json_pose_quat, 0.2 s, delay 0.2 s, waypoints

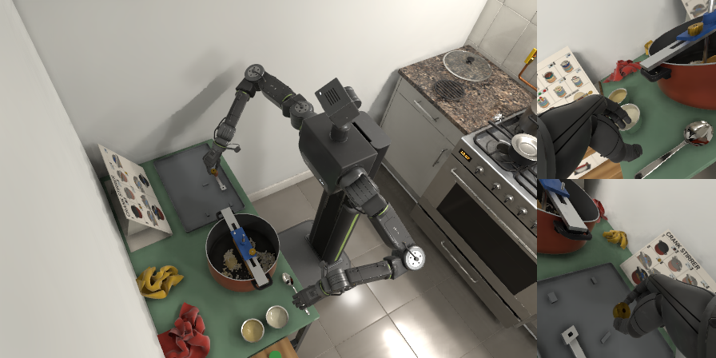R 438 -316 164, 1 -1 -100, 94 33 0, 12, tips 13 23 104, 13 57 105, 5 38 53, -8 35 47, -18 35 43. L 371 356 123, 0 -24 -97, -100 0 0, 35, tips 13 -15 105, 18 -63 105, 3 -63 105, -10 -64 102, -24 -66 92. Base. Camera 820 720 1620, -33 -49 -81, -88 48 6
{"right": {"position": [0.438, -0.316, 0.164], "rotation": [0.004, 0.579, 0.815, -0.001], "gripper": 0.012, "thumb": [0.013, 0.023, 0.104], "index": [0.013, 0.057, 0.105], "middle": [0.005, 0.038, 0.053], "ring": [-0.008, 0.035, 0.047], "little": [-0.018, 0.035, 0.043]}, "left": {"position": [0.371, 0.356, 0.123], "rotation": [0.087, 0.701, -0.703, 0.084], "gripper": 0.035, "thumb": [0.013, -0.015, 0.105], "index": [0.018, -0.063, 0.105], "middle": [0.003, -0.063, 0.105], "ring": [-0.010, -0.064, 0.102], "little": [-0.024, -0.066, 0.092]}, "base": [0.000, 0.000, 0.000]}

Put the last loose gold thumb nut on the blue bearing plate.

{"right": {"position": [0.431, -0.211, 0.208], "rotation": [0.001, 0.552, 0.834, -0.002], "gripper": 0.000, "thumb": [0.014, 0.036, 0.101], "index": [0.015, 0.045, 0.102], "little": [-0.018, 0.034, 0.044]}, "left": {"thumb": [0.013, -0.015, 0.104], "index": [0.018, -0.062, 0.105], "ring": [-0.010, -0.063, 0.102]}, "base": [0.001, -0.001, 0.000]}
